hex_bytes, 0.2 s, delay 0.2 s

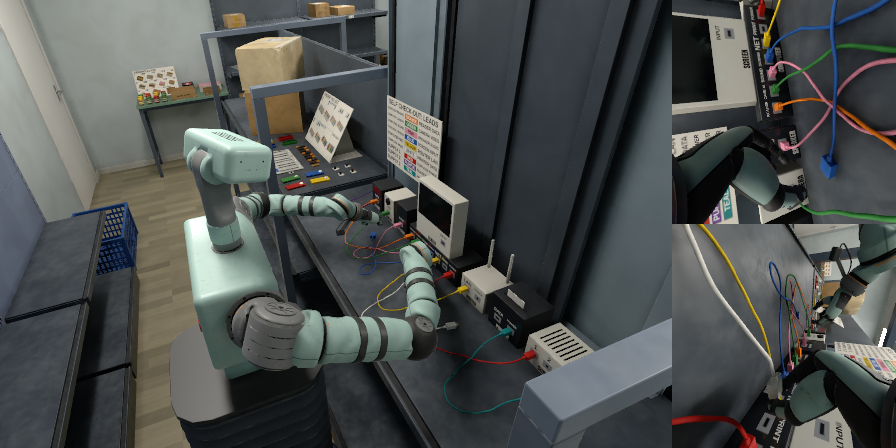R 232 816 1014, 62 73 27, -40 1 91, 3, tips 13 29 104, 13 50 105, 6 38 53. L 81 812 1278, 12 71 70, -99 0 17, 21, tips 13 -16 104, 13 -62 105, 6 -37 62. Base. Camera 882, -4 53 85, 100 7 0

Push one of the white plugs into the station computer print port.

9297BF80F8437E3857FFF800800800800800800800800800800800800800800800BF8800800800800800800800800800800800800
